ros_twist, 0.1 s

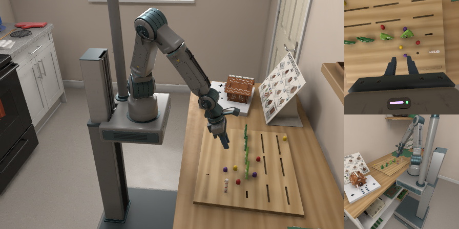R 456 -218 161, 37 -2 -93, -8 -100 -1, 28. Base. Camera 359 -1272 984, -10 83 -55, 99 11 -1

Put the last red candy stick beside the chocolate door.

twist: {linear: {x: 0.024, y: -0.215, z: -0.022}, angular: {x: 0.03, y: 0.02, z: 0.04}}
gripper: {position: 0.028}
cmd_vel: {linear: {x: 0.000, y: 0.000}, angular: {z: 0.00}}
